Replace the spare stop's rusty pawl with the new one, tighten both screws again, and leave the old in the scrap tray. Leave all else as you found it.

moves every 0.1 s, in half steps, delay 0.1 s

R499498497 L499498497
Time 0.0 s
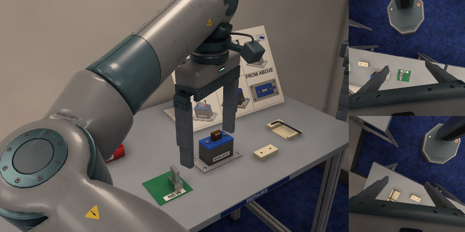C530 R607606431500600500436500423128e690542415 L511592376500600500436500423128e467553310

hold
R499498502501500503500
R493498510501500506500e501522510
R488498521503502509500e504538515
R482498531503502514500e506554521 L502498497
R476498539505504518500e505572525
R472498546504506522500e503588528
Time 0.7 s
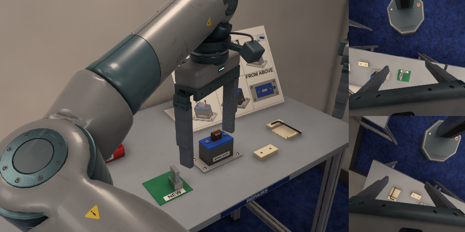C530 R605606435494600501436497424128e691549418 L511592376500600500436500423128e467553310

R469498554505508525500e499600531
R466500559504508527500e496608531
R465504563503510528500e489616531
R464506565502510530500e477624531
R462508564500512529500e473626530
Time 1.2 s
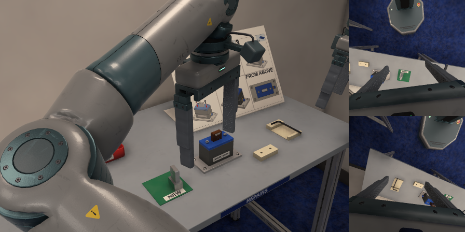C530 R598606447477597504433487427128e690572424 L511592376500600500436500423128e467553310

R463510562498512528500e466620526
R464512558498512525500e461614522
R466516552496512524500e456610519
R466518544497512522500e454600515
R470516538497512519500e453588512
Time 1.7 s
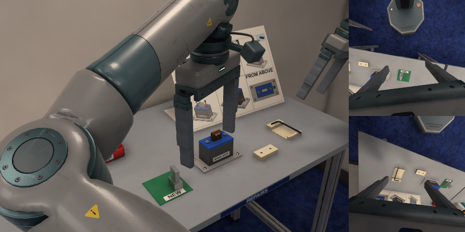C530 R591609459459591505431473433128e682595429 L511592376500600500436500423128e467553310

R473516530496510517500e458574508
R478512522497508512500e461558508
R484510513497504508500e472540506
R490504508e481524504
R496500502499502502500
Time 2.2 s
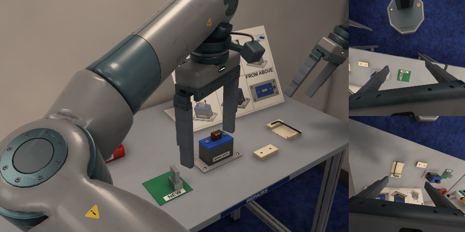C530 R586612465451587505430464438128e676607430 L511592376500600500436500423128e467553310

R498498499
hold
hold
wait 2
R502496494
hold
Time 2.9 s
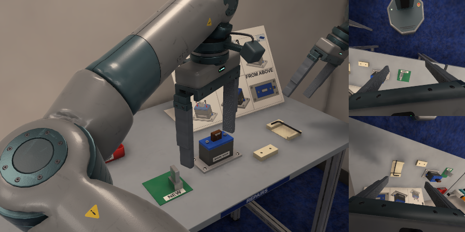C530 R585613466450587505430463439128e675607430 L511592376500600500436500423128e467553310

R502494494
hold
R501496496
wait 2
B501500500
B509500500
